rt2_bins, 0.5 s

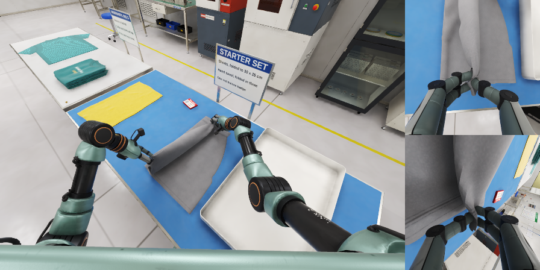R 736 -67 65, 65 40 -64, 36 59 73, 0, tips 0 -7 142, 12 11 146, -12 10 146. L 437 219 163, 18 -37 -91, -66 -74 17, 0, tips 0 5 142, 12 -7 145, -12 -9 145. Base. Head 1 51. Camera 125 -4 715, 62 1 -78, 2 -100 0

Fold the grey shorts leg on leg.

0 128 130 128 128 128 128 255 128 128 128 128 128 128 128 128 128 128 130 127 128 128 128 255 128 128 128 128 128 128 128 128 128 129 129 128 128 128
